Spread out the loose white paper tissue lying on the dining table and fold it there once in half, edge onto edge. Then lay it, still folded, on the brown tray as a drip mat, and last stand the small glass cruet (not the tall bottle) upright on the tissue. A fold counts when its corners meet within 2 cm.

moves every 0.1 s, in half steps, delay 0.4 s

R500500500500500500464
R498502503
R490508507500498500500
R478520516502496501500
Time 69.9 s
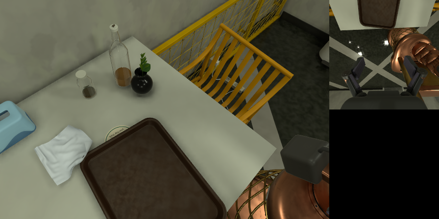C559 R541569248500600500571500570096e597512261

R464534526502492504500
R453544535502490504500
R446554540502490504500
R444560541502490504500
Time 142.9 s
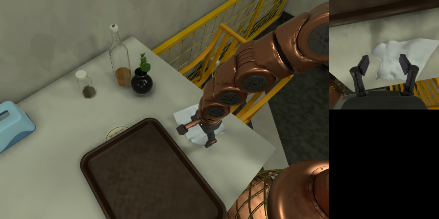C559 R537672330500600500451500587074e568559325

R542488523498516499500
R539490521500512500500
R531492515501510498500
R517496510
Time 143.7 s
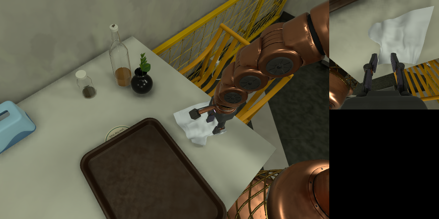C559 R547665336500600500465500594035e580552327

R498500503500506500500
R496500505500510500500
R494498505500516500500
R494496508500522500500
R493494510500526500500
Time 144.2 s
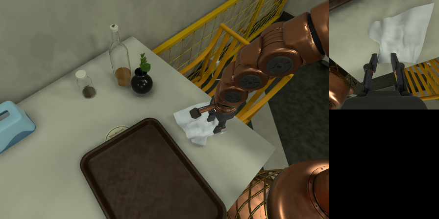C559 R548665336500600500466500594035e580552327

R491494513500532500500
R489496515502536501500
R491498513502536501500
R491498513500536500500
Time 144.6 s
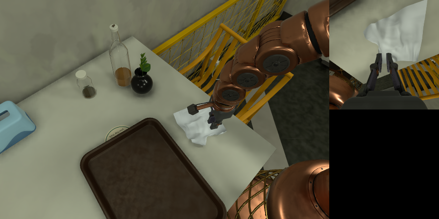C559 R547665337500600500476500597010e579552327

R489498515500536500500
R489500515500536500500
R491502513500538500500
R489502515500538500500
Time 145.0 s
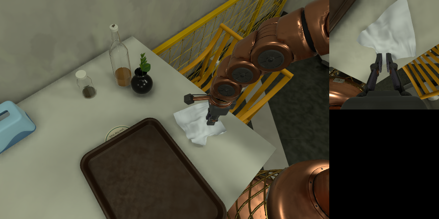C559 R544664340500600500501500600010e576551327

R488500516500536500500
R486500519500536500500
R485502521502536501500
R485504521502536501500
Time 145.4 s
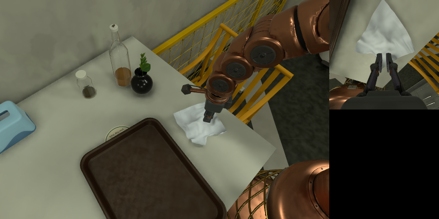C559 R542663343500600500528500596010e574552327

R483504520502536501500
R483506520500536500500
R485508521500538500500
R486510522500538500500
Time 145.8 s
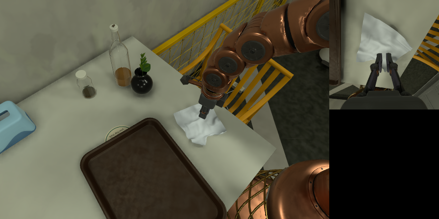C559 R539664347500600500552500585010e570553328

R487512518500536500500
R488512516502536501500
R489514515502532501500
R492518511500528500500
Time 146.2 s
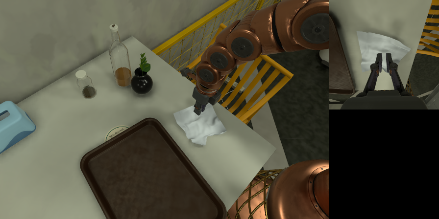C559 R536665352500600500574500568010e566555330

R495530511500516500500
R497538510
R498540506
R498532503
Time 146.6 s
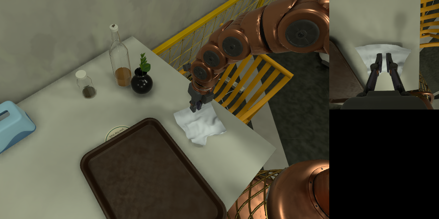C559 R533668355500600500588500547010e562558331

R498522503
R499514502
hold
hold
